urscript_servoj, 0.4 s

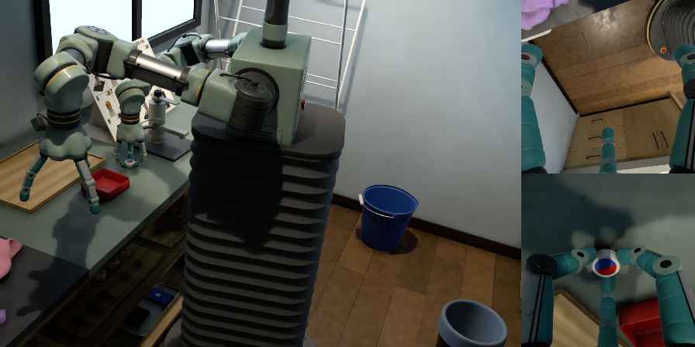R joints 71 37 -101 99 -134 85 115, 463 -183 820, 0 0 -100, -31 95 0, 26, tips 0 -23 146, 16 9 145, -19 10 146. L joints 101 -4 80 110 -64 -118 22, 348 493 1137, 0 0 -100, 0 -100 0, 142, tips 0 82 147, 71 -41 147, -71 -41 147. Torso joints 437. Base. Camera -111 1419 1786, 8 -86 -50, -98 -15 11
servoj([1.2439, 0.6441, -1.7576, 1.7361, -2.3368, 1.4764, 2.0001]) # right
rq_move(209) # right
set_thumb([0.000, -0.023, 0.146]) # right
set_index([0.016, 0.009, 0.145]) # right
set_middle([-0.019, 0.010, 0.146]) # right
servoj([1.7710, -0.0660, 1.3996, 1.9157, -1.1244, -2.0621, 0.3866]) # left
rq_move(0) # left
set_thumb([0.000, 0.082, 0.147]) # left
set_index([0.071, -0.041, 0.147]) # left
set_middle([-0.071, -0.041, 0.147]) # left
set_torso([0.437])
set_base([0.000, 0.000, 0.0000])

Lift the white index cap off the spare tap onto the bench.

servoj([1.2325, 0.6410, -1.7582, 1.7241, -2.3410, 1.4663, 1.9991]) # right
rq_move(236) # right
set_thumb([-0.001, 0.000, 0.135]) # right
set_index([-0.008, -0.005, 0.130]) # right
set_middle([0.009, -0.008, 0.127]) # right
set_base([0.000, 0.000, 0.0001])
